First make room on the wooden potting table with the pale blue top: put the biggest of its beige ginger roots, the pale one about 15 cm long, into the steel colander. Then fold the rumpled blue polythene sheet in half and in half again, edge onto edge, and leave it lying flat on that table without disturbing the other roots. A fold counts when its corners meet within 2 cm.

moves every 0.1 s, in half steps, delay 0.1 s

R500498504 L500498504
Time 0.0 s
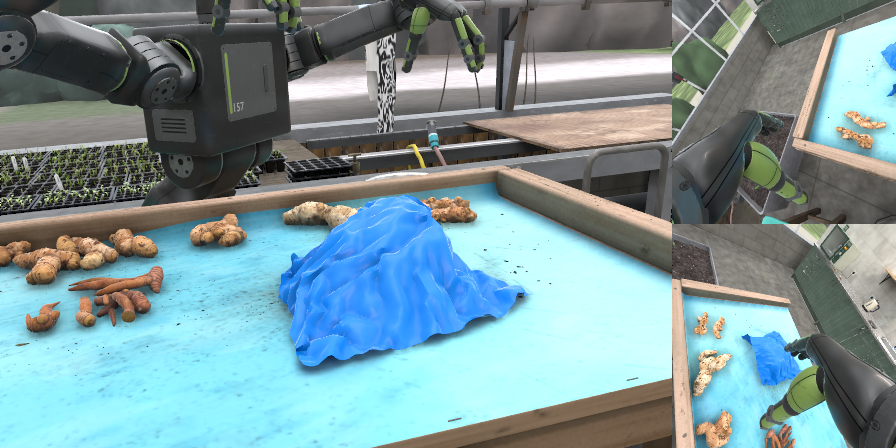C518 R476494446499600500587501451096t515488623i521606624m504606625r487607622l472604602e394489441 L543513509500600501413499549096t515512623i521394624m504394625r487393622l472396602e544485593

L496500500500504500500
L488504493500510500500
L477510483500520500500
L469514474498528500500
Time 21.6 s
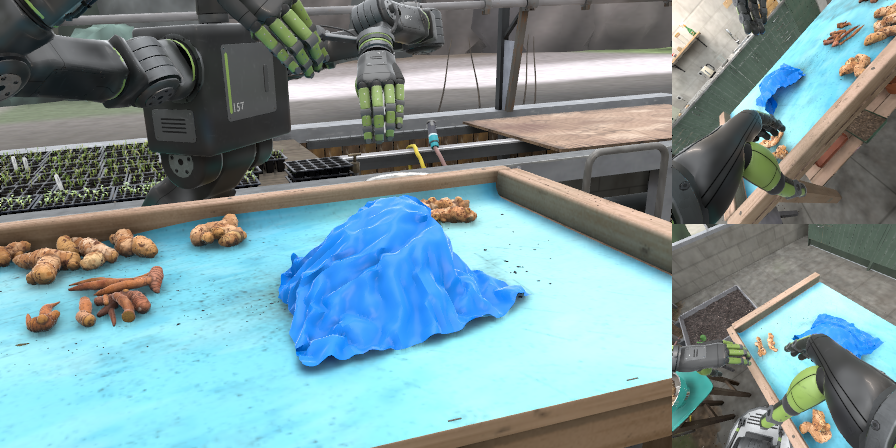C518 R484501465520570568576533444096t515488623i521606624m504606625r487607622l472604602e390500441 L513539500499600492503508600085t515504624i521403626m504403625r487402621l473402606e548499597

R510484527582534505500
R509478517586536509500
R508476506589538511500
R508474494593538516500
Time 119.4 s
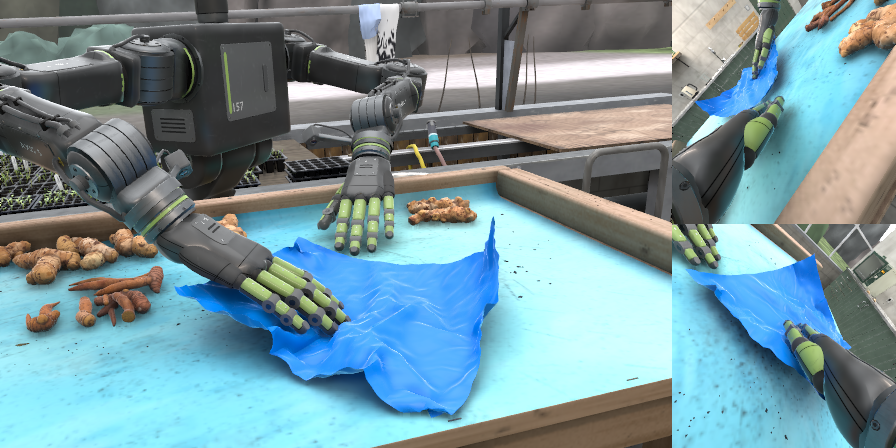C518 R474573393505600500599495483029t555604574i527643597m505653602r483644598l460623585e389512441 L504575462498599486518514597031t555396574i526357598m504345601r482356598l461377585e534525565

Rm500496505 Lr500501501
Li501497496r500503503
L500492502i500500499
L500482502i500501501r500501502
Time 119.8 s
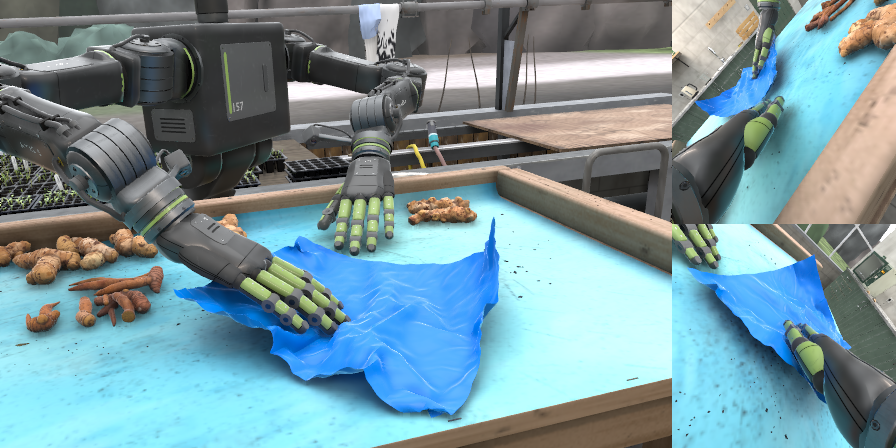C518 R474573393505600500599495484029t555604574i527643597m504653602r483644598l460623585e389512441 L504575462498599486518514597032t555396574i527355595m504345600r483356598l461377585e534525565

L500462504
L500442504i500498497
R503502514502498504500m500496504 L504434504e506460498
R505502524502496504500 L508436502e504462498
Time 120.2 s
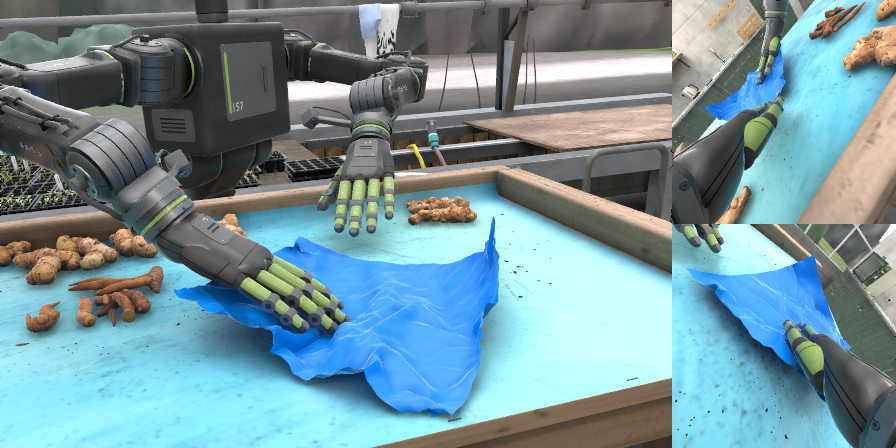C518 R474573393505600500599495484029t555604574i527643597m504653602r483644598l460623585e389512441 L504567462498599486518514597030t555396574i526358599m504346602r483357600l461377585e535522565

R510502541500492504500 L518450499500502500500e500472494
R513502557500488504500m502496505 L528470496502504500500
R514502565502486504500m503496504 L536484494
R514502565502486504500 L537490492502504500500
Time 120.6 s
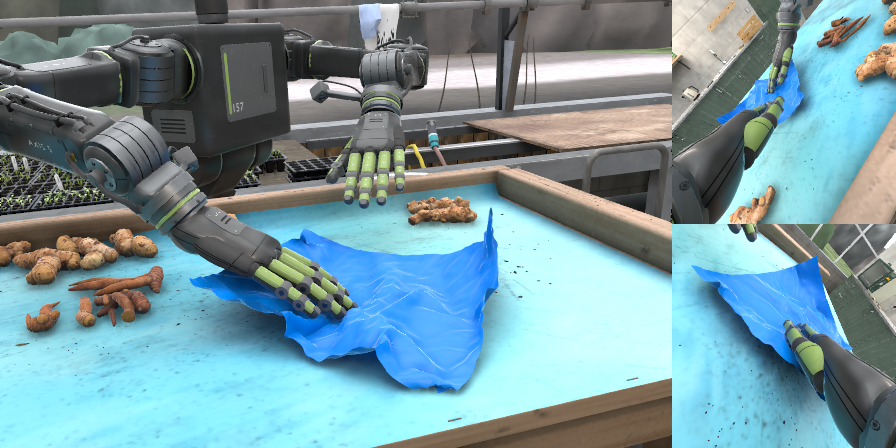C518 R476573402505600500599495489030t555604574i527643597m503654602r483644598l460623585e387512441 L509558461497599487520513597030t555396574i526358599m504346602r483357600l461377585e536516565

R514504567502486504500 L528496494
R512504567500486504500m503496505 L514498495
R511502557502488504500 L506500498
R507502545502492504500 L502502500
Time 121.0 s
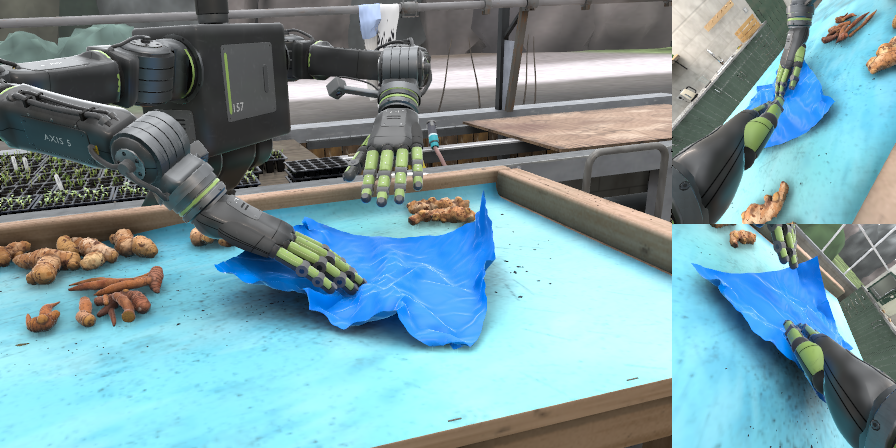C518 R479573414505600500600495498030t555604574i527643597m504654601r483644598l460623585e384511442 L514558460497599488521512597030t555396574i526358599m504346602r483357600l461377585e535516564

R504502528502494504500m503495506 L502504500
L502510500
Rm503494506 L502524498498500500500
L500542498
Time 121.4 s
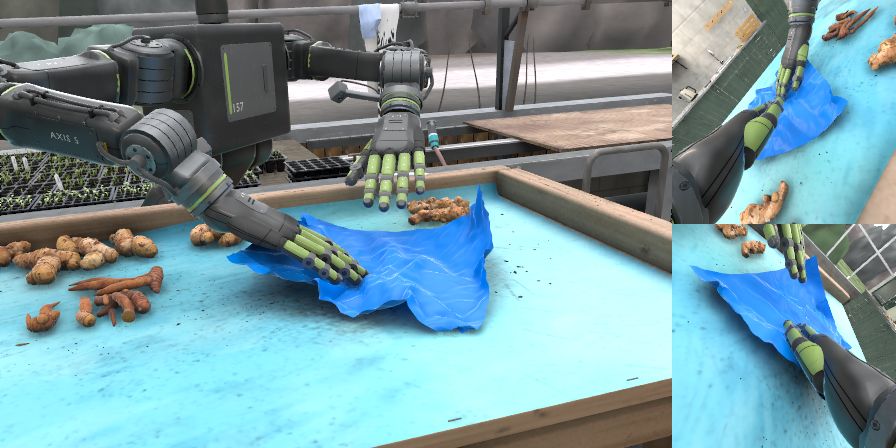C518 R479573418505600500600495501030t555604574i527643597m504654601r483644598l460623585e384511443 L515560459497599488521512597030t555396574i526358599m504346602r483357600l461377585e534517563

R500504508 L500548500498500500500
L498546502
L500542502
L500540502
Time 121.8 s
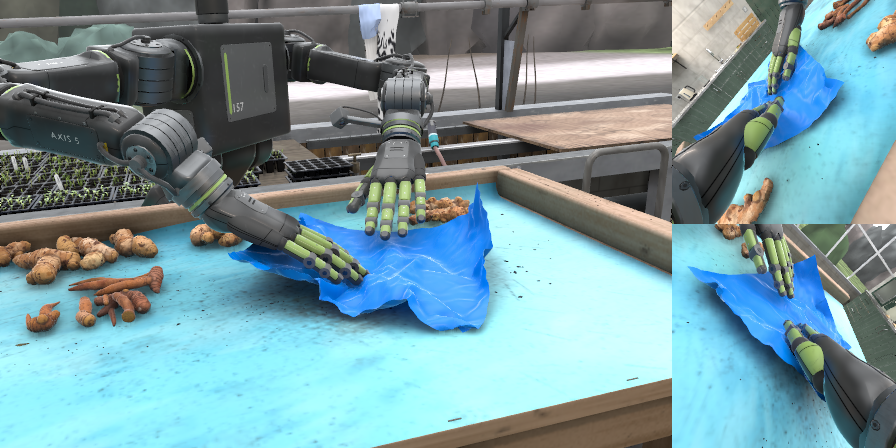C518 R480573418505600500600495501029t555604574i527643597m505654602r483644598l460623585e384511443 L515570459497599487521513597030t555396574i526358599m504346602r483357600l461377585e533523563

L500534502e494514500
L500526504
L500516504
Lr500501500
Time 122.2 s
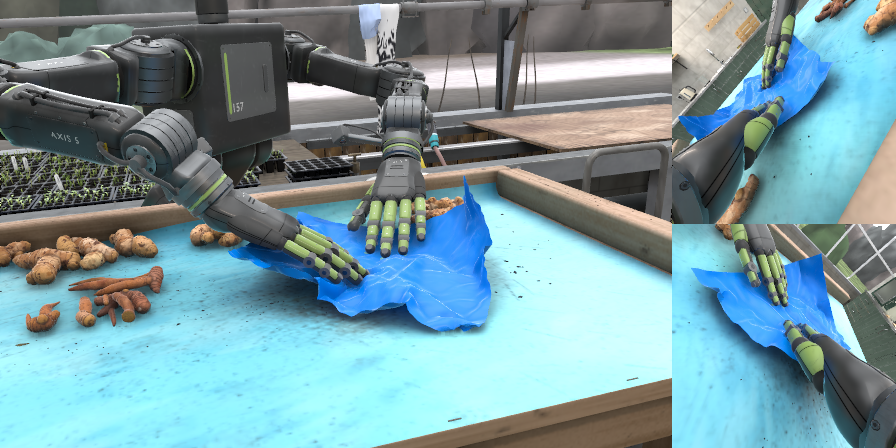C518 R480573418505600500600495501029t555604574i527643597m505653602r483644598l460623585e384511443 L515576458497599485521515597031t555396574i526357597m504344600r482356598l461377585e533526563

Lr500500499
Lr500501501
Lr500502502
hold
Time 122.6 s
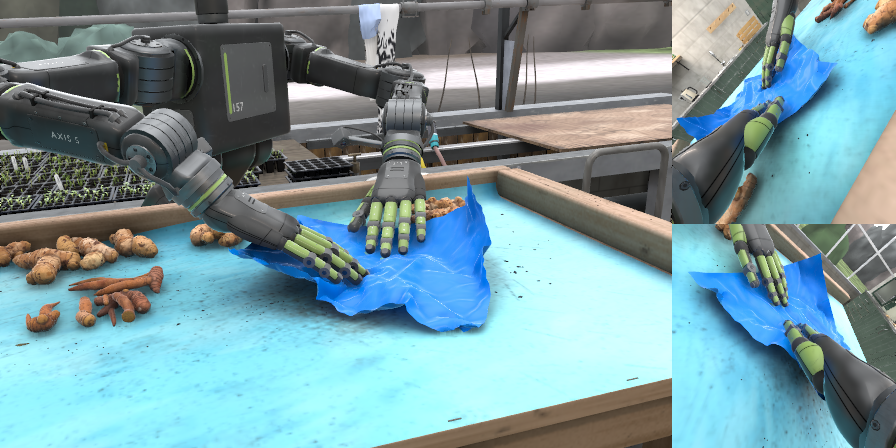C518 R480573418505600500600495501029t555604574i527643597m505653602r483644598l460623585e384511443 L515576458497599484521516596031t555396574i526356597m504344599r482355597l461377585e533527564

hold
hold
hold
hold
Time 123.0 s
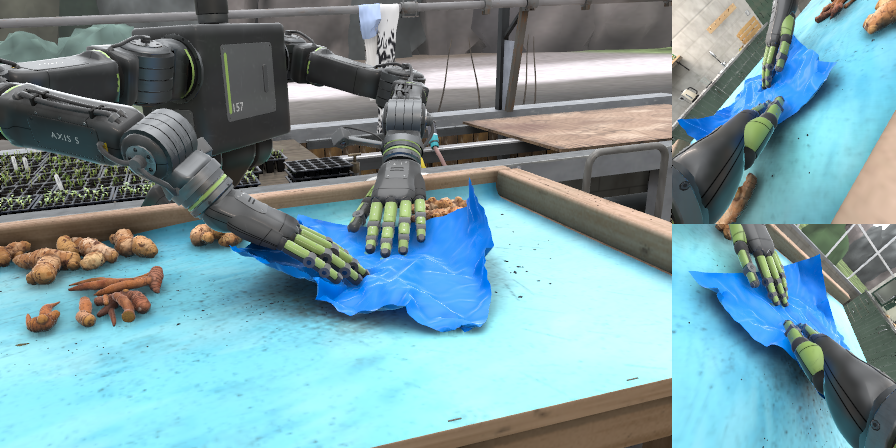C518 R480573418505600500600495501029t555604574i527643597m505654602r483644598l460623585e384511443 L515576458497599484521516596031t555396574i526356597m504344599r482356597l461377585e533527564

hold
Rm502494506
R494502504
R486500499m501494506
R474500494m501494507
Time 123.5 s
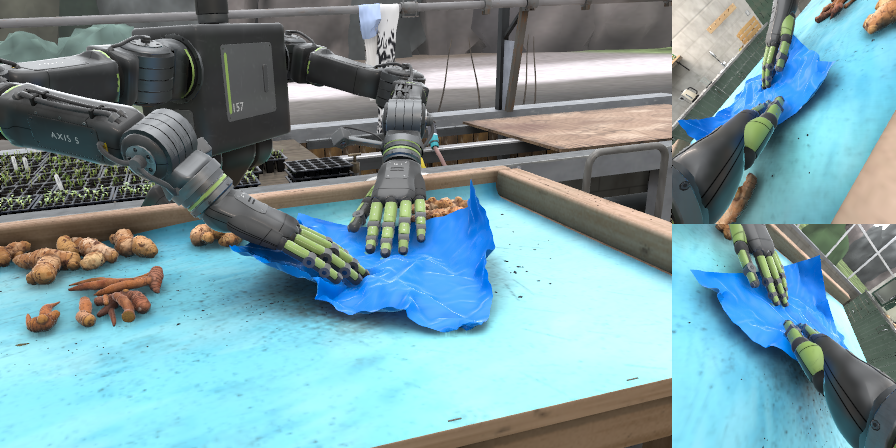C518 R479573418505600501600495501029t555604574i527643597m505653602r483644598l460623585e384511443 L515576458497599484521516596031t555396574i526356597m504344599r482356597l461377585e533527564

R463500490
R455498483m498495506
R449498481m497494507
R449500481500502504500m495494506
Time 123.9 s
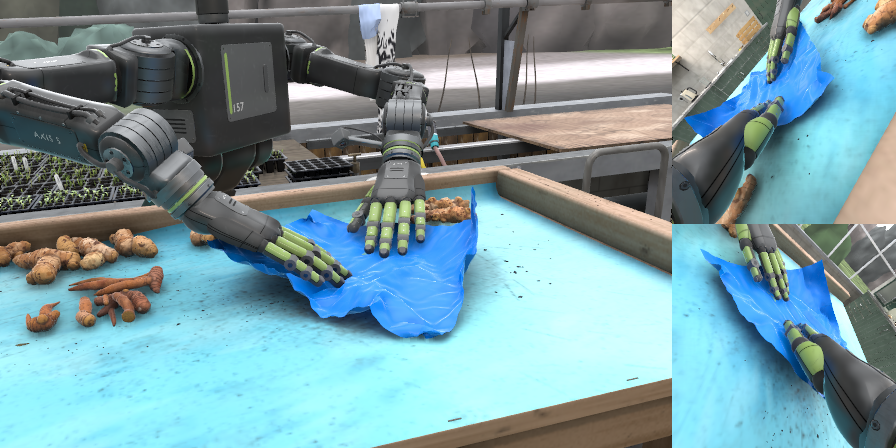C518 R473572416504600501600496502029t555604574i527643597m509654602r483644598l460623585e380510445 L515576458497599484521516596032t555396574i526356596m505344599r482355597l461377585e533527564

R449500483m496495505
R451500483m495495505
R449500483502500506500
R449498481m495495505
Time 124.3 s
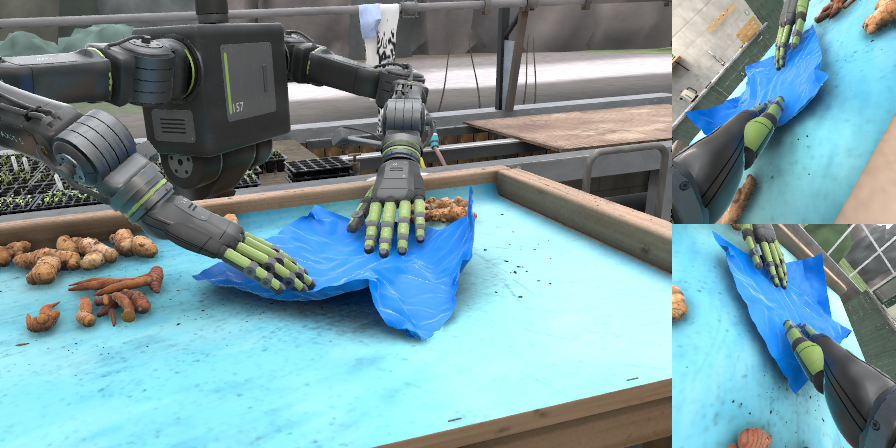C518 R463572411504600500600496502029t555604574i527643597m507653602r483644598l460623585e375508448 L515576458497599484521516596032t555396574i527356596m505344599r482355597l461377585e533527564

R449500481500502504500 Li500497496
R449500481
R451500481500502504500 Li500498497
R449498481m496494507 Li500500501
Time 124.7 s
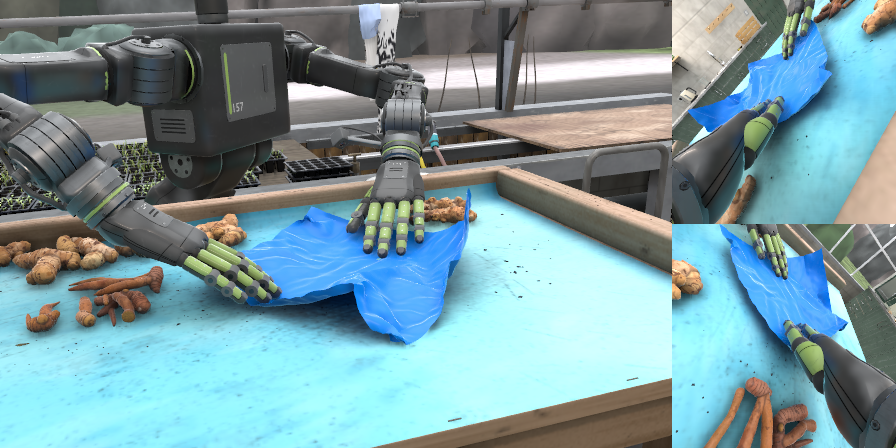C518 R453572407502600500600498502030t555604574i527643597m505654601r483644598l460623585e371507450 L515576458497599484522516596033t555396574i527354595m505343598r483355596l461377585e532527563

R451498483
R455500485502502504500 Li500501502
R463500488 Li500504504
R475500490500502504500m498495505 Li500503503
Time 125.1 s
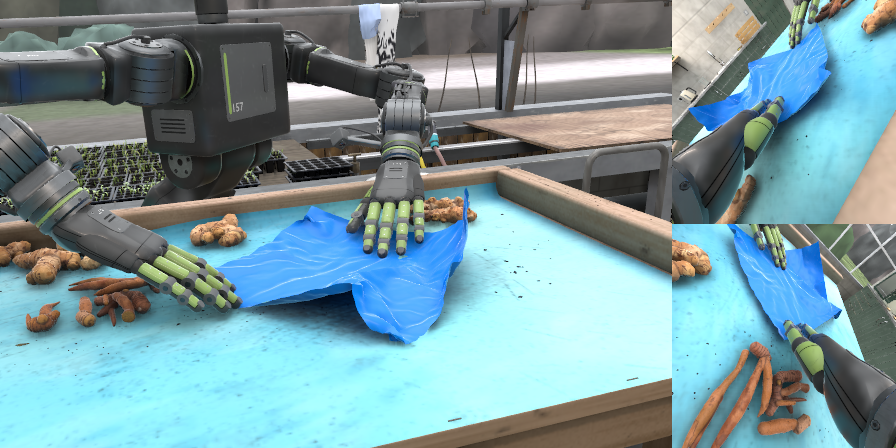C518 R443572403502600501600498502030t555604574i527643597m504654602r483644598l460623585e368506452 L514576458497599484522516596033t555396574i527355595m506343598r483355596l461377585e533527563

Rm497495505 Li500499498
Rm498495505 Li500496496
Rm499495505
hold
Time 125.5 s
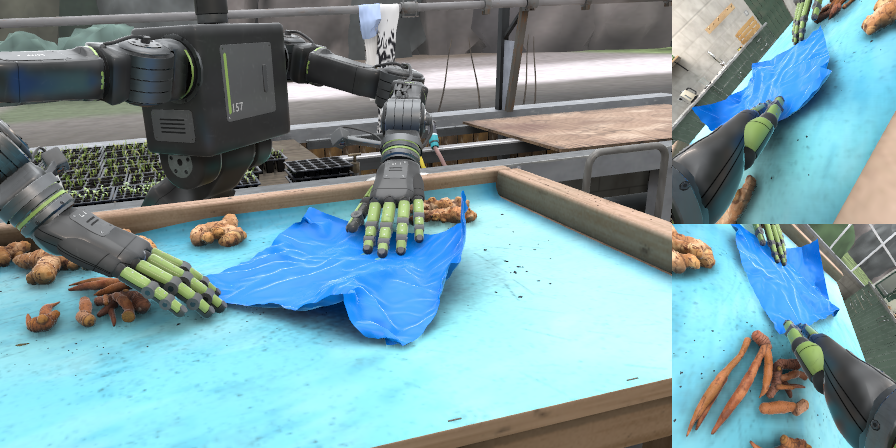C518 R440572401501600500600499502029t555604574i527643597m503653602r483644598l460623585e368506453 L515576458497599484522516596032t555396574i527355596m506343598r483355597l461377585e533527564

Li499504504r500502503
R498500502m500495505 Li499505506
hold
hold
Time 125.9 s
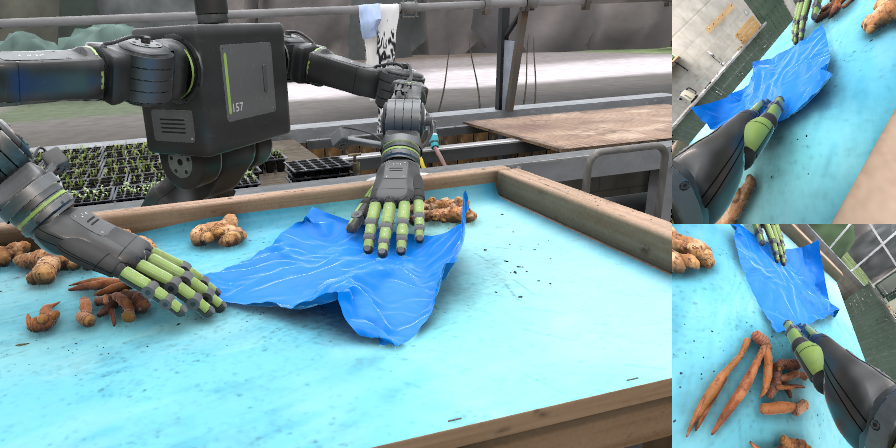C518 R440572401501600500600499501029t555604574i527643597m503653602r483644598l460623585e368506453 L515576458497599484522516596032t555396574i526356596m506343598r483355597l461377585e533527564

R500500502 Li500504505
hold
Li500505506
Rm500496505 Li500507507
Li500508508
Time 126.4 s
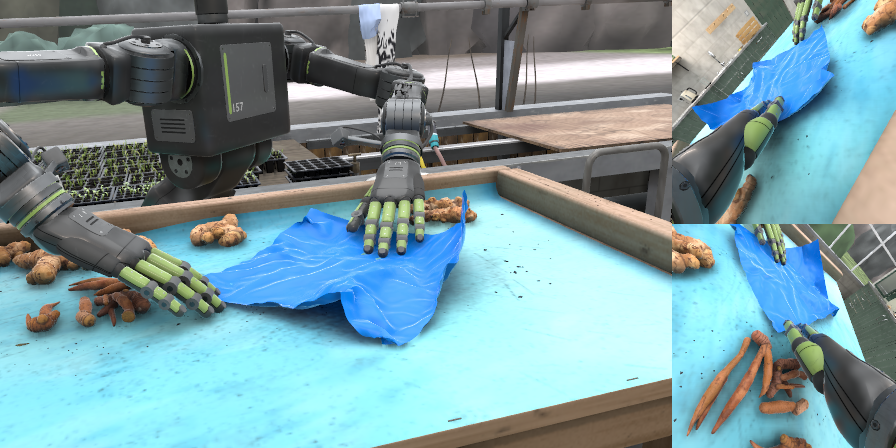C518 R440572401501600500600499501029t555604574i527643597m504653602r483644598l460623585e368506453 L515576458497599484522516596031t555396574i527357598m505344599r483356598l461377585e533527564

hold
Rm500496505 Li499509509
Rm500496504
Rm500495505
R502498502m500494505 L504510506506500498500
R502490502m500496504
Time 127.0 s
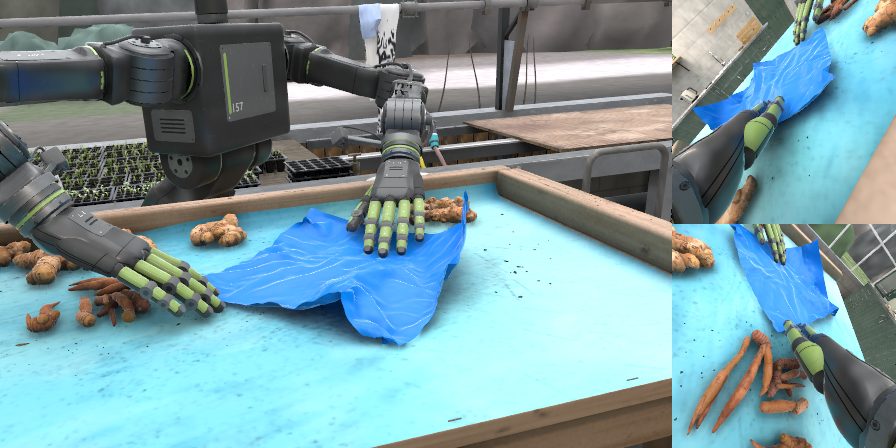C518 R440572401501600500600499501029t555604574i527643597m504653603r483644598l460623585e367506453 L514576458496599484521517596030t555396574i526358599m505345600r483356599l461377585e533527564

R504478504 Li499508508
R506456504
R510436505m500502498
R525438510500500500500m500504496
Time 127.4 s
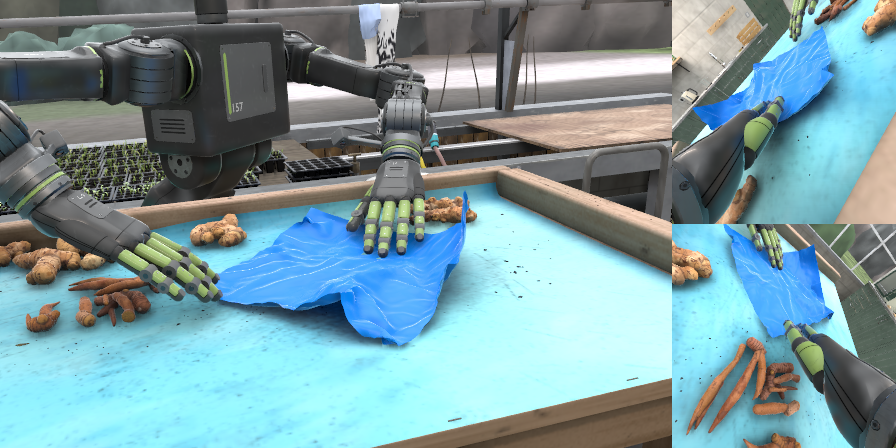C518 R440565401500600501600500501027t555604574i527643597m504649606r483644598l460623585e367505453 L515576458496599483522517596030t555396574i526358599m505345600r483356599l461377585e533527564

R545454517500500498500 Li499507507
R569476524500502496500m500502498
R586494531500504494500
R598502534500504492500
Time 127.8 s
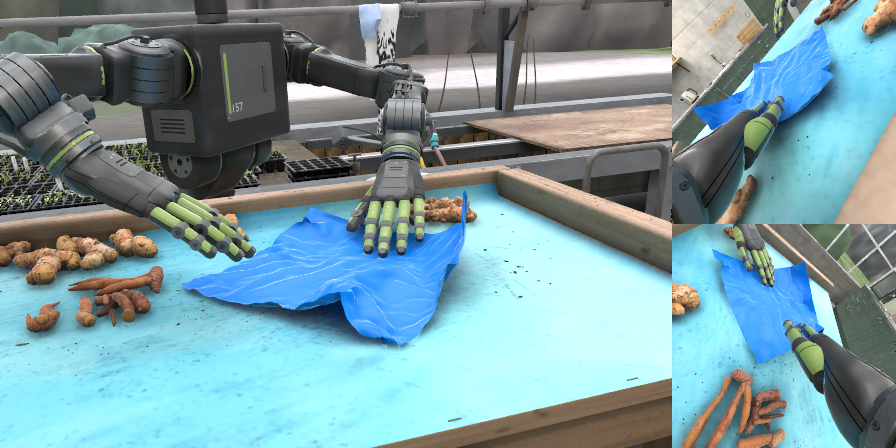C518 R451558405502600501600498500029t555604574i527643597m504653602r483644598l460623585e369505452 L515576458497599483522517596030t555396574i526358598m505345600r483356599l461377585e533527564

R598504534498502492500
R596504534498502492500
R594504534498504492500 Li500506506
R584510531498504492500
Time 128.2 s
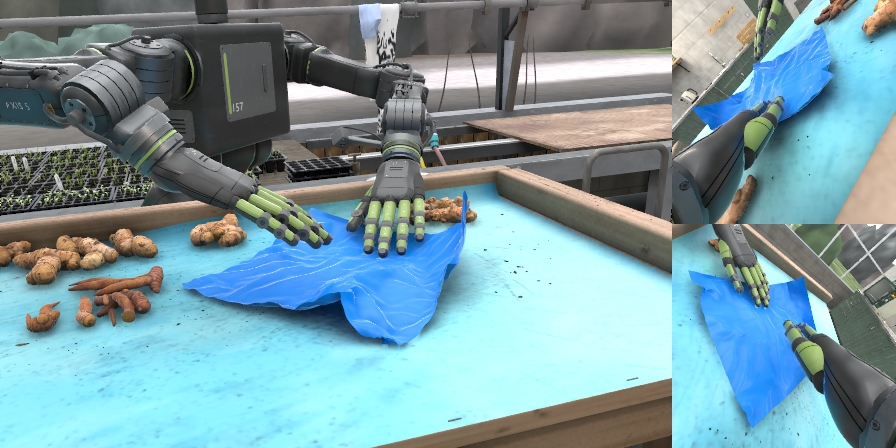C518 R472559412507600500600493498029t555604574i527643597m504654602r483644598l460623585e377508446 L515576458497599483522517596030t555396574i526358598m505345600r483356599l461377585e533527564

R568518528500504494500
R541536518500504494500 L502508506i499507507
R515552511498504494500
R502554506498504494500
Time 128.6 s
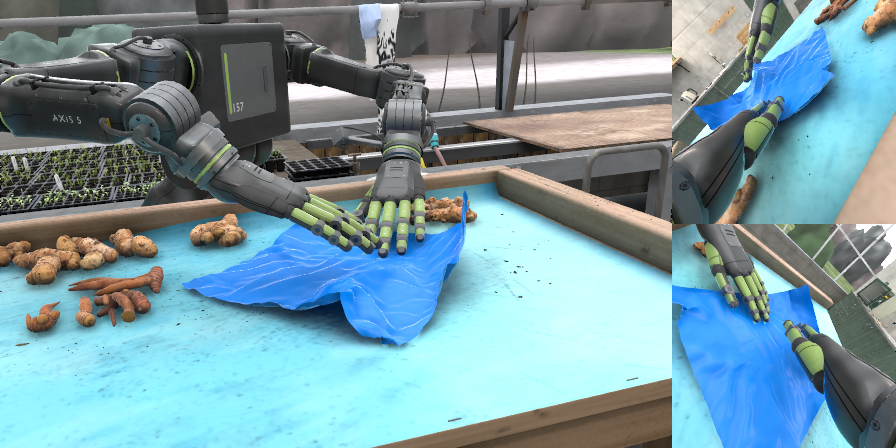C518 R485565417511599500599489494029t555604574i527643597m504654602r483644598l460623585e384511442 L515576458496599483522517596030t555396574i527358598m505345600r483356599l461377585e533527564

R500546504 Li498508508
R500534492500502498500
R503524478500504498500 Li499509508
R510514467498504498500
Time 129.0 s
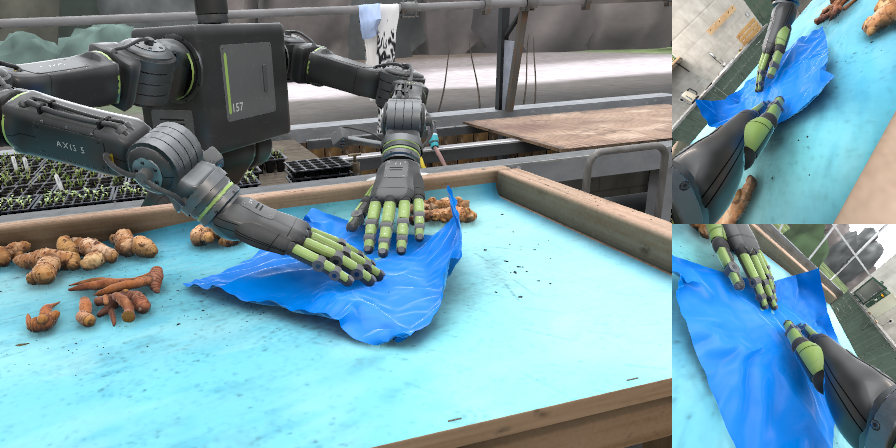C518 R485575416514599500599486492029t555604574i527643597m504654602r483644598l460623585e385512442 L515576458497599483522517596030t555396574i526358598m505345600r482356599l461377585e533527564

R514506459498506498500
R515502453500508498500m497498502 Li500506507
R515502453500508498500 Li500505505
R517502453500508498500m497498502e531504488
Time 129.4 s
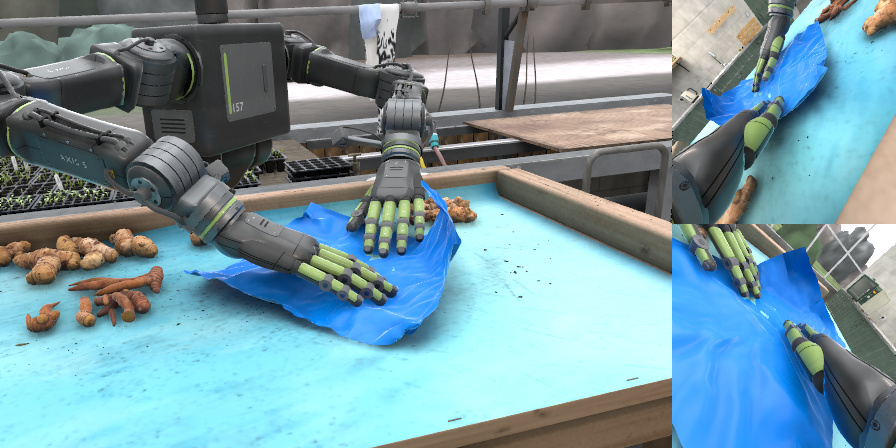C518 R488576407516599499598484489030t555604574i527643597m509654600r483644598l460623585e390515440 L515576458497599484522517596030t555396574i526357598m504345600r482356599l461377585e533527564

R517502451500510500500m492498503e537508488 Li500507507
R525500455498508500500m494497503r499500500e537512490 Li500506507
R528502462500506500500e541514490 Li500505506
R530502460500506498500m494497503e545512491 Li500507507
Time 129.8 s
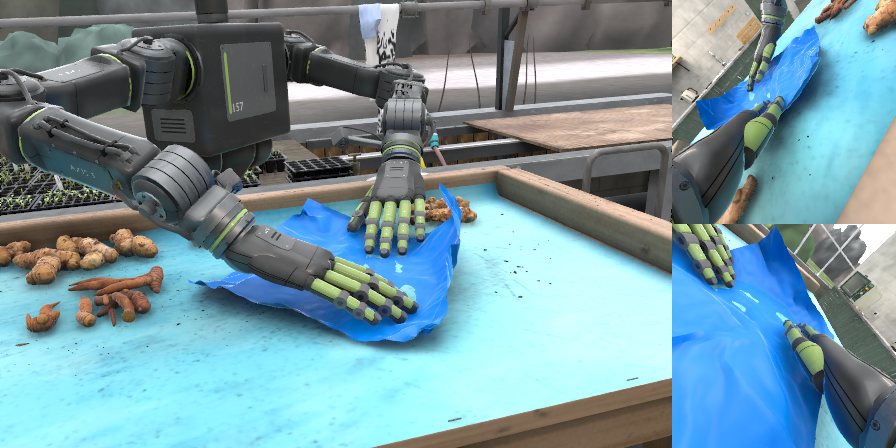C518 R494577398518598498597482485030t555604574i527643597m509654601r482644598l460623585e397517438 L515576458497599484521517596031t555396574i526357598m504344600r482356598l461377585e533527564

R531502458500508498500m493498503 Li501504504
R531502456500510500500m488497503 Li502503503
R529504456500510500500m487498503 Li502504504
R524502461m485498502
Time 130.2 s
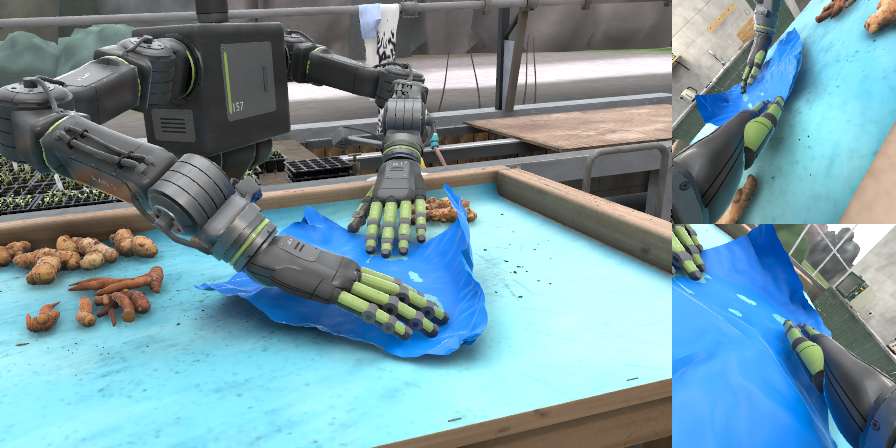C518 R501577390521598497596479483029t555604574i527643597m512653602r482645598l460623585e406519437 L515576458497599484521516596031t555396574i526356597m503344599r482355597l461377585e532527563

R518502471500508502500m485497503 Li501504504
R509502485m489497503 Li501505505
Rm490497503 Li501507507
Li501504505
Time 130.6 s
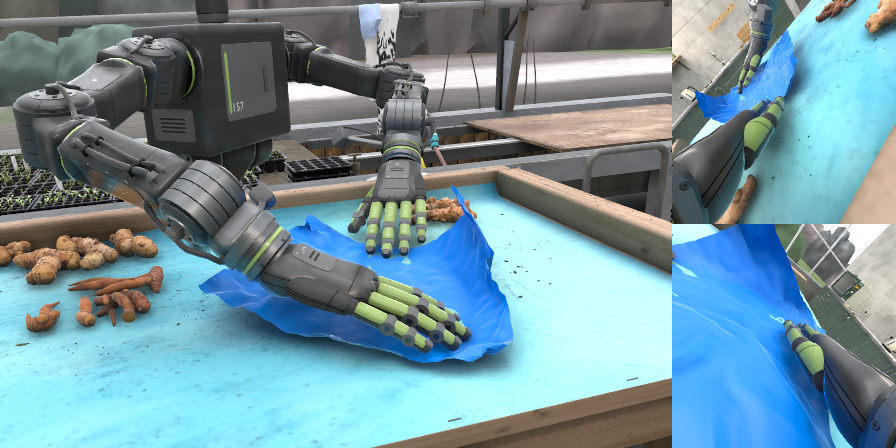C518 R504577384521598496596478481030t555604574i527643597m501654601r482645598l460623585e413522436 L515576458497599484521516596031t555396574i526357597m503344599r482355597l461377585e532527563

Rm495496504 Li501503503
Rm496497504 Li500502503
Rm497497504
hold
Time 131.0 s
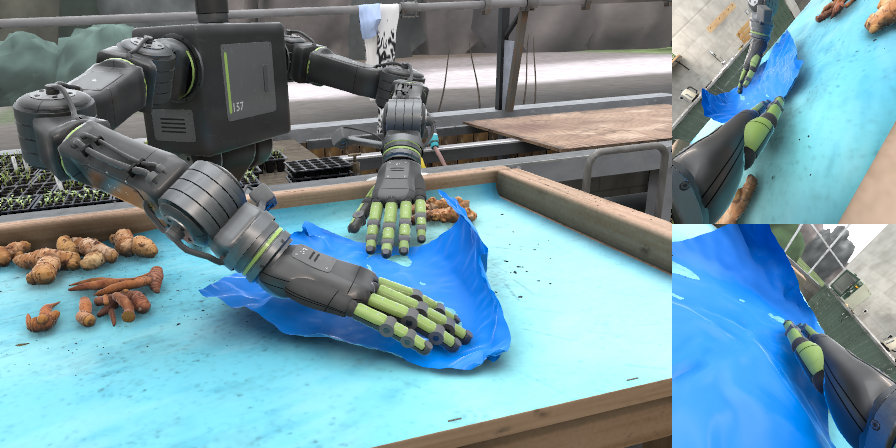C518 R504577384521598495596478480030t555604574i527643597m501654601r482645598l460623585e413522436 L515576458497599484521516596032t555396574i526356596m503344599r482355597l461377585e532527563

Rm498496504 Li501500500
Rm498493507 Li503498497
Rm499496503 Li503497496
Li501499499
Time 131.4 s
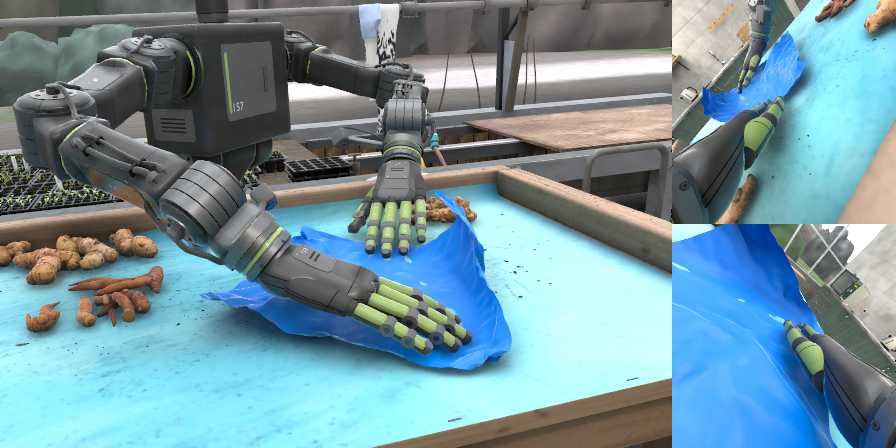C518 R504577384521598495595478480029t555604574i527643597m502654602r482644598l460623585e413522436 L515576458497599484521516596032t555396574i527355596m503343598r482354597l461377585e533527564

Rm499497503 Li499500500
Rm500496504 Li499502502
Li499502502
R500500504 Li499503503
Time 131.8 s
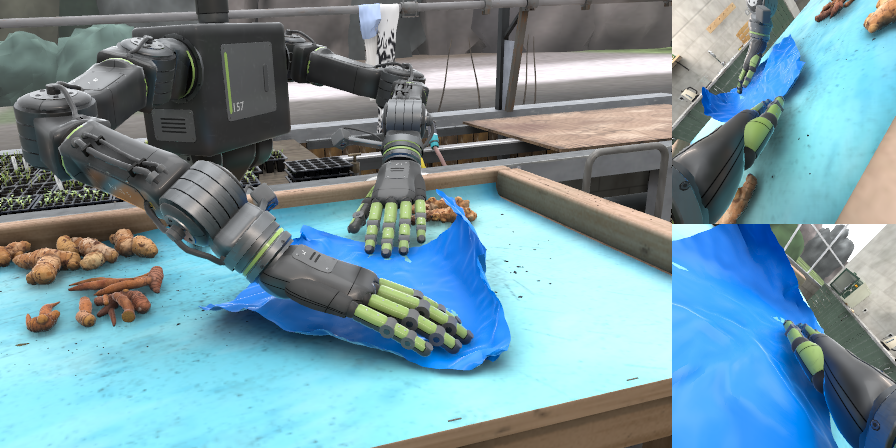C518 R504577384521598495596478480030t555604574i527643597m503654601r482644598l460623585e413522436 L515576458497599484521516596032t555396574i527355596m503343598r482354597l461377585e533527564

Rm500496505
hold
hold
Rm500496505
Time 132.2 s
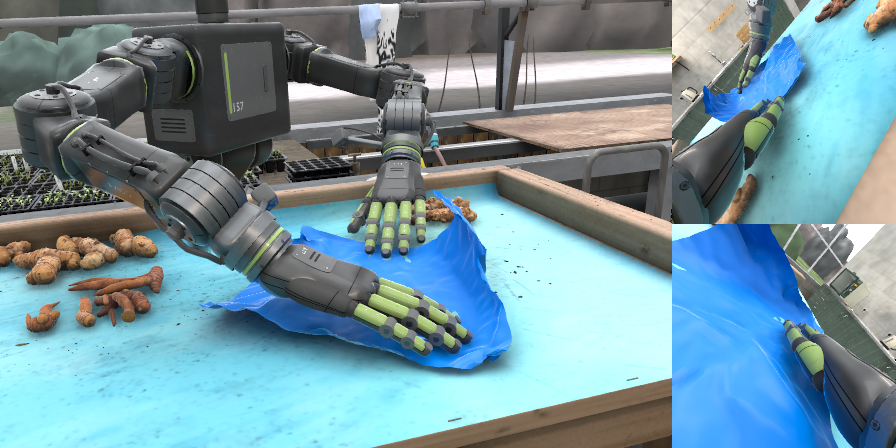C518 R504577384521598495595478479030t555604574i527643597m503654601r482644598l460623585e413521436 L515576458497599484521516596032t555396574i527356596m503343598r482355597l461377585e533527564

hold
hold
hold
Rm500496505
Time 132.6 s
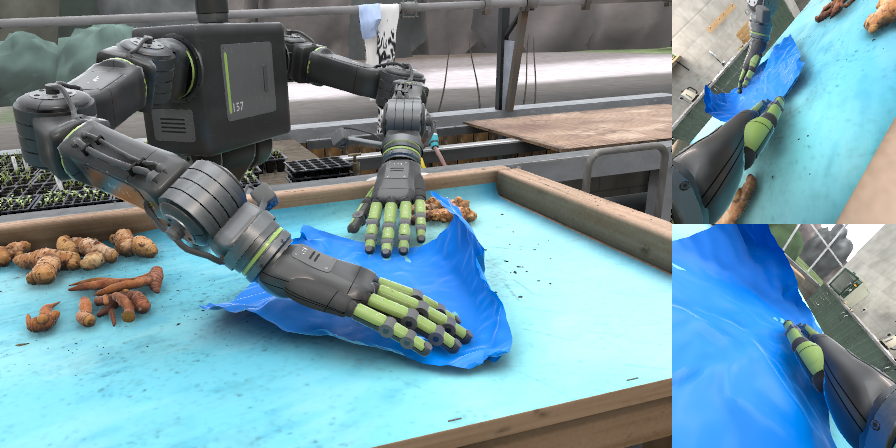C518 R504577384521598495595478479029t555604574i527643597m504654602r482644598l460623585e413521436 L515576458497599484521516596032t555396574i527356596m503343598r482355597l461377585e533527564

hold
hold
hold
R500502504m500496504
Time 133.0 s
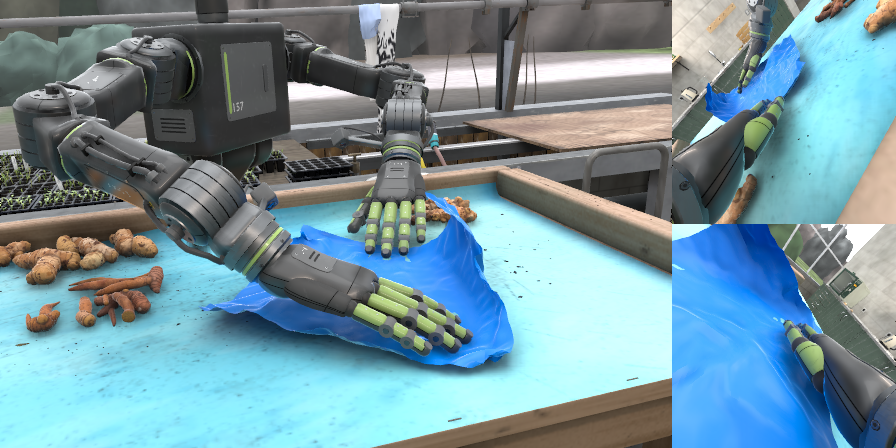C518 R504577384521598495595478479030t555604574i527643597m504654602r482644598l460623585e413521436 L515576458497599484521516596032t555396574i527356596m503343598r482355597l461377585e533527564

hold
Rm500495504
hold
hold
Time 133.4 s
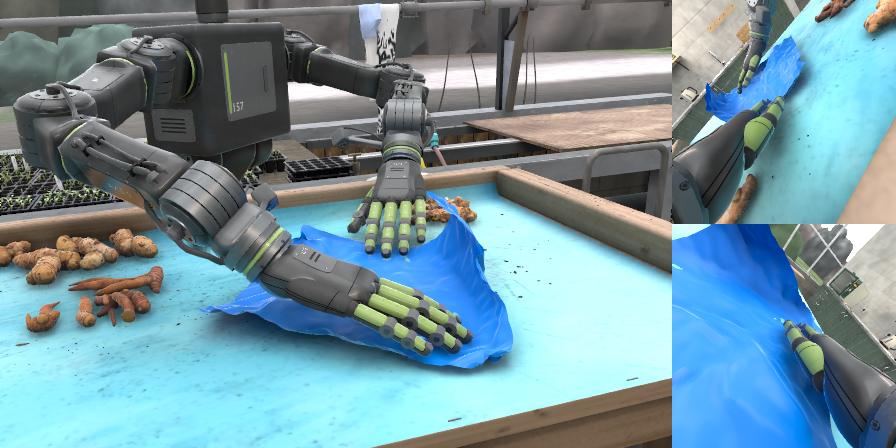C518 R504577384521598495595478479029t555604574i527643597m505653601r482644598l460623585e413522436 L515576458497599484521516596032t555396574i527356596m503343598r482355597l461377585e533527564

hold
Rm499495505
hold
hold
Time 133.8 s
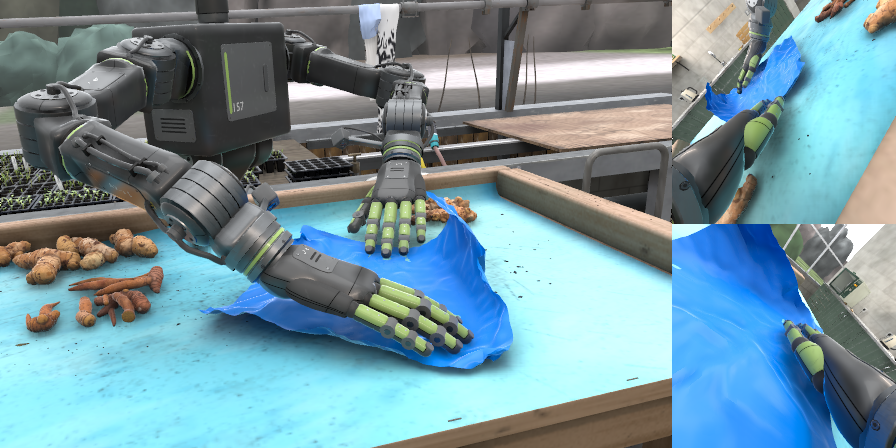C518 R505577384521598496595478479029t555604574i527643597m504653601r482644598l460623585e413522436 L515576458497599484521516596032t555396574i527356596m503343598r482355597l461377585e533527564

Rm499495506
hold
hold
hold
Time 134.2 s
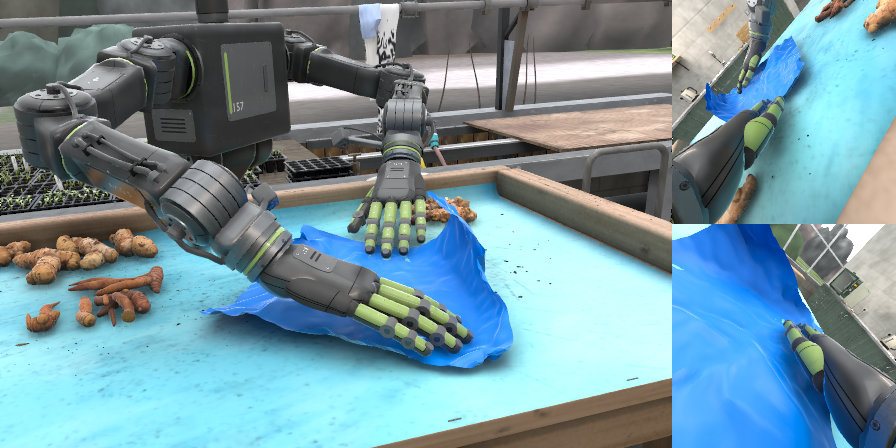C518 R504577384521598495595478479029t555604574i527643597m504653601r482644598l460623585e413522436 L515576458497599484521516596032t555396574i527356596m503343598r482355597l461377585e533527564

hold
Rm500495506
hold
hold
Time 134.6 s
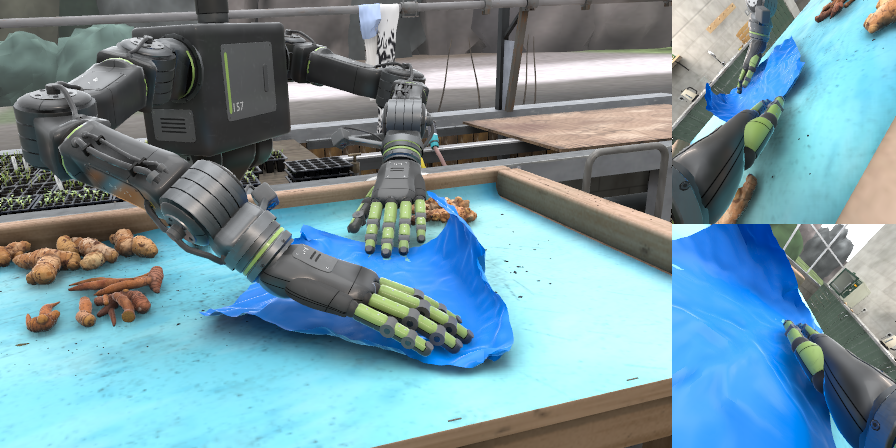C518 R504577384521598495595478479029t555604574i527643597m504653602r482644598l460623585e413522436 L515576458497599484521516596032t555396574i527356596m503343598r482355597l461377585e533527564

hold
R504500498502500500500
R509500490500500498500
R513500483500500498500 Li500503503
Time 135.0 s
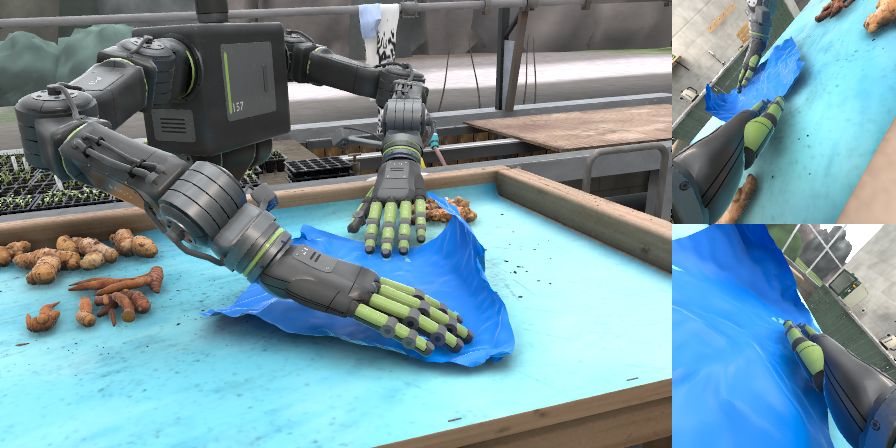C518 R505577383523597496595477479029t555604574i527643597m507652604r482644598l460623585e414522436 L515576458497599484521516596032t555396574i526356596m503343598r482355597l461377585e533527564

R514500475500502498500m496497503 Li500504505
R514502465500502498500m495498502 Li500503504
R512504459m491500501 Li500503503
R514502465500504500500m494500500
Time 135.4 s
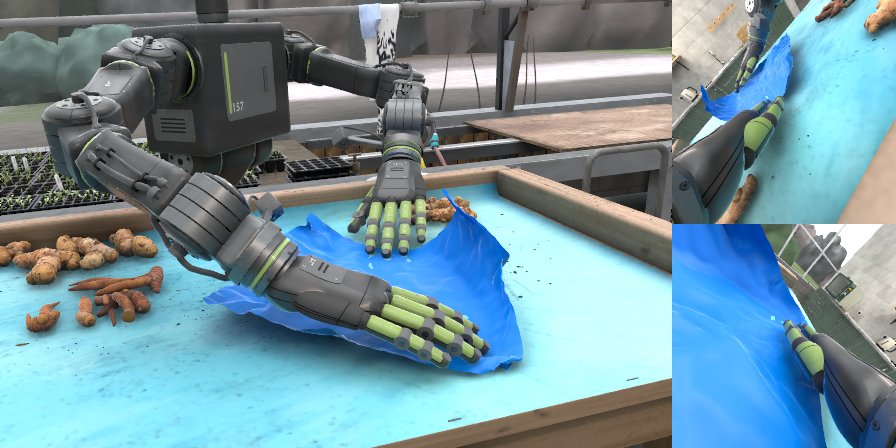C518 R508577377526596495594474480028t556604574i527643597m508651605r482644598l460623585e421524437 L515576458497599484521516596032t555396574i526356596m503344599r482355597l461377585e532527564

R512498467m495499501
R509490477m496499501
R503468490502502504500m497498502
R496446500502502506500m498499500
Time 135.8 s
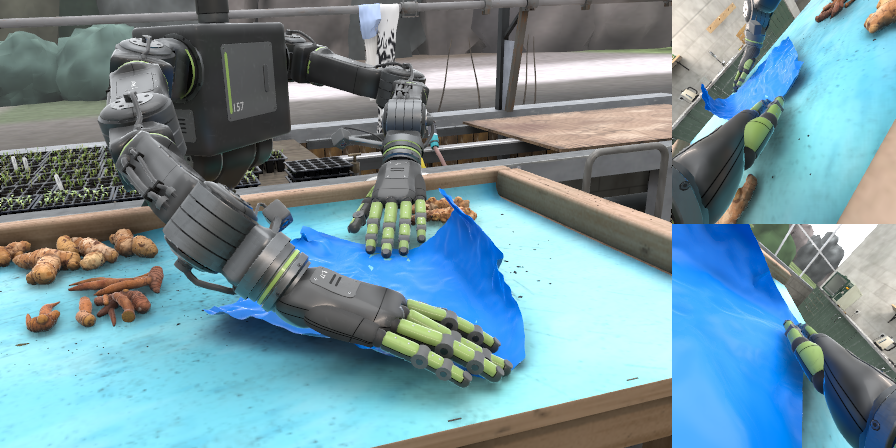C518 R511576370526596494594473478028t556604574i527643597m501650606r482644598l460623585e438525440 L515576458497599484521516596031t555396574i526356596m503344599r482355597l461377585e533527564

R485444513502500506500m502500499 Li500502503
R474456527502498506500m503502497
R468464534502496508500m503505495
R457460546502496508500e412470491 Li500504505
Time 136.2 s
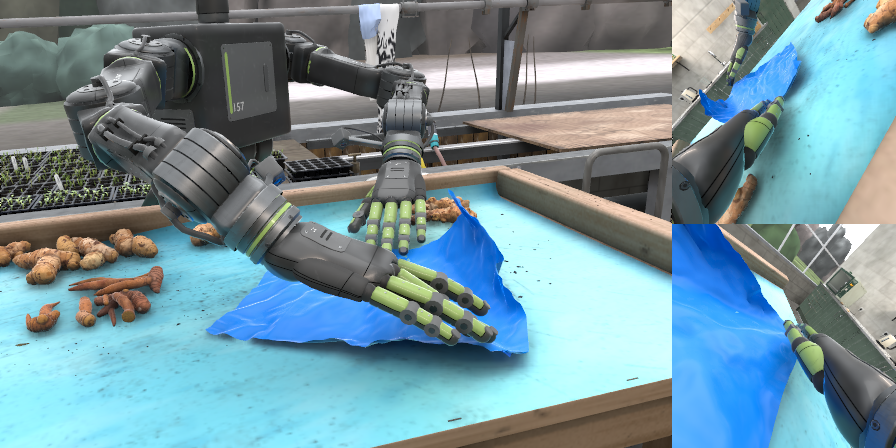C518 R507566373521598496595478479026t556604574i527643597m503647610r482644598l460623585e429520437 L515576458497599484521516596032t555396574i526356597m503344599r482355597l461377585e533527564

R446456561501494510500 Li501506507
R436466570503494510500m501501499 Li501507507
R436480572502492506500m501501499 Li502504505
R436500574502492504500 Li502503503
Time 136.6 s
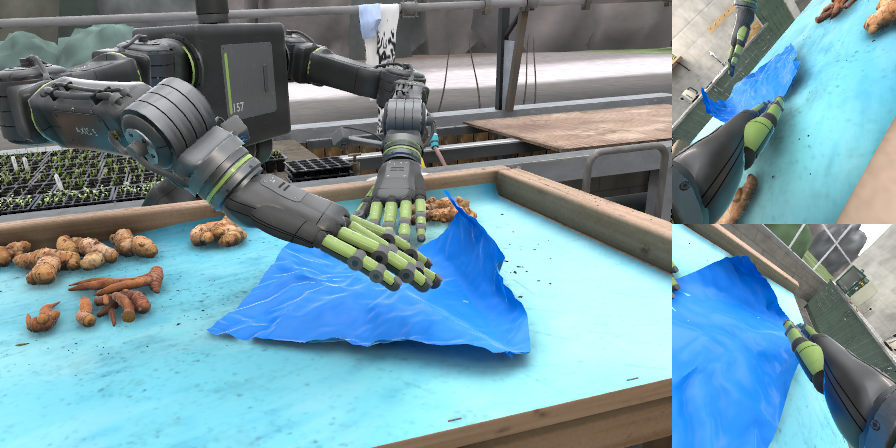C518 R495559385515599497597485482028t556604574i527643597m504652605r482644598l460623585e408514436 L515576458497599484521517596031t555396574i526357598m504344600r482356598l461377585e533527564

R437512576502494502500
R444520567502494500500m500501499 L498498508506500498500i503502502
R455528555500494500500 L498488508506498498500i502503503
R474540533m500501499 L496472508506496498500i501503503
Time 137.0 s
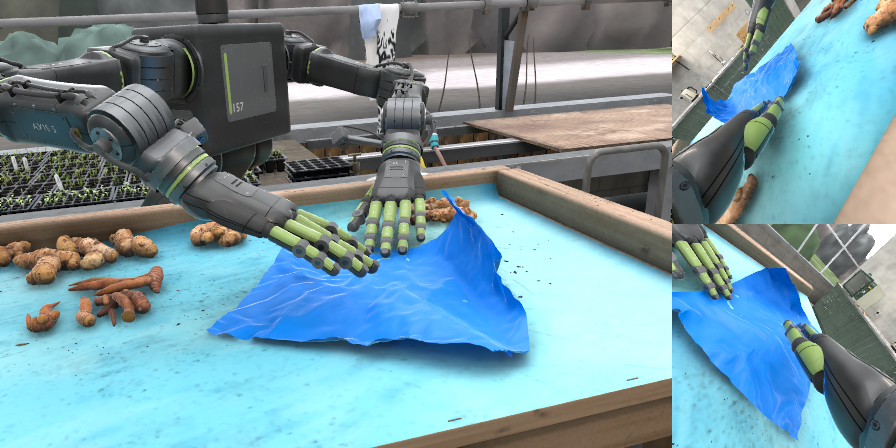C518 R482563399514599498598486486029t556604574i527643597m505653603r482644598l460623585e389512441 L515576458497599485521516597030t555396574i528357598m504345600r483356599l461377585e533527564

R491550514 L496456508506494498500i499501501
R502548506m500500499 L497450510504492500500i498499499
R503538510500498500500 L501454512504490500500
R502522526500496500500 L503458516504488500500
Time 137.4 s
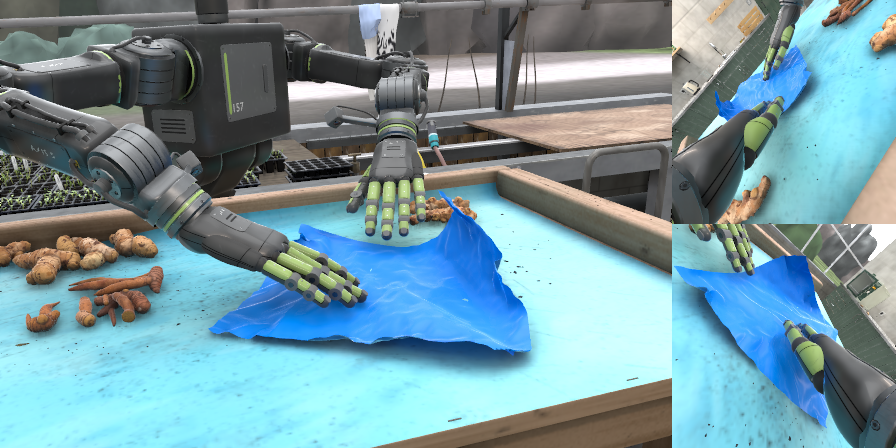C518 R480574402513599499598486487029t556604574i527643597m505652604r482644598l460623585e386512442 L514568460498599488516512598029t555396574i527359599m504346602r483357600l461377585e534522564

R503508544500492500500m500502497 L507464520504488498500
R505504556500490502500m501499500 L507470518504488498500
R507502558500488502500m502499500 L505478514502492500500
R507502549502490502500m502499499 L504486508502496500500e502482502
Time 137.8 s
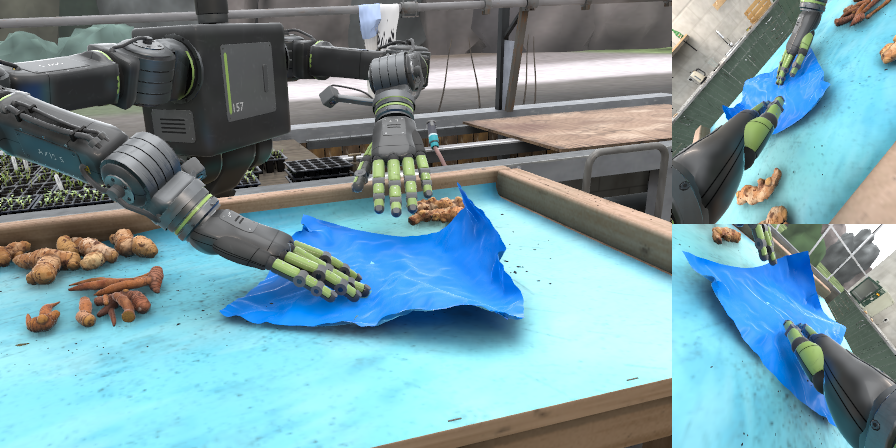C518 R481575411515599499599485493029t556604574i527643597m503653603r482644598l460623585e384512443 L516561463500600491507509599029t555396574i526358599m504346602r483357600l461377585e536516566

R504502536502492504500 L502494504e498490496
R501500522m502500498 Le496498494
R499498510m502499500
Rm502498502
